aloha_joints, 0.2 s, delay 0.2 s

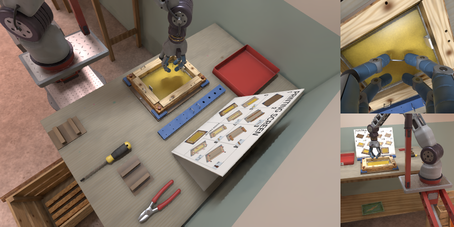R joints -43 30 105 0 46 -21, 689 369 922, -1 0 -100, 44 90 0, 22, tips 18 -18 146, 18 19 147, -18 15 146, -18 -17 146. Torso joints 380. Base. Camera 1035 -15 1505, -27 35 -90, 65 75 10
[-0.747, 0.519, 1.828, 0.008, 0.797, -0.372, 0.17, 0.018, -0.018, 0.146, 0.018, 0.019, 0.147, -0.018, 0.015, 0.146, -0.018, -0.017, 0.146, 0.380, 0.000, 0.000, 0.000]

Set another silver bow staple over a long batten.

[-0.845, 0.490, 1.883, 0.005, 0.769, -0.541, 0.05, 0.018, -0.015, 0.146, 0.018, 0.015, 0.146, -0.018, 0.015, 0.146, -0.018, -0.017, 0.146, 0.380, 0.000, 0.000, 0.000]
